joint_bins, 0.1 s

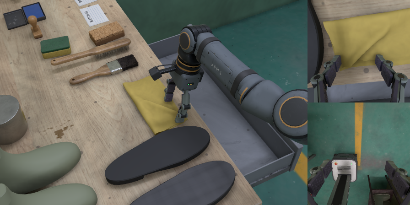R joints 51 0 56 0 -107 0, 640 -216 1015, 0 0 -100, 0 -100 0, 106. L joints 5 49 84 33 -88 81, 441 554 916, 2 27 -96, 100 -8 -1, 77. Torso joints 822. Camera -185 854 1694, 63 -24 -74, -41 -91 -6

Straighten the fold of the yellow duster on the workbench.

128 128 128 128 128 128 255 128 129 130 129 127 129 184 128
